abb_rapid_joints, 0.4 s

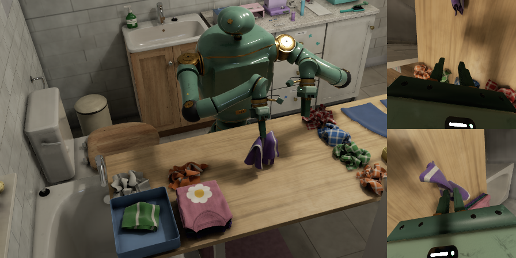R joints 92 17 -71 108 109 -139 49, 531 -41 174, 46 -5 -89, 88 -9 46, 12. L joints 70 45 -40 134 110 -129 14, 480 176 189, 47 -21 -86, -86 12 -50, 34. Torso joints 239. Base. Camera 1736 -584 1243, -77 16 -62, 26 96 -7
T_ROB_R: MoveAbsJ [92.0,16.8,-71.0,108.1,108.9,-138.5,48.5], vmax, fine, tool0;
T_ROB_R: g_MoveTo 11.7;
T_ROB_L: MoveAbsJ [69.6,45.1,-40.3,133.8,110.4,-129.0,14.5], vmax, fine, tool0;
T_ROB_L: g_MoveTo 34.0;
Set_torso [238.8];
Set_base [0.0,0.0,0.0];

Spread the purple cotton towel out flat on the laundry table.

T_ROB_R: MoveAbsJ [92.4,25.5,-64.3,110.9,111.5,-139.9,40.7], vmax, fine, tool0;
T_ROB_R: g_MoveTo 9.0;
T_ROB_L: MoveAbsJ [69.7,45.1,-40.3,133.8,110.5,-129.1,14.6], vmax, fine, tool0;
Set_base [-0.1,0.0,0.0];
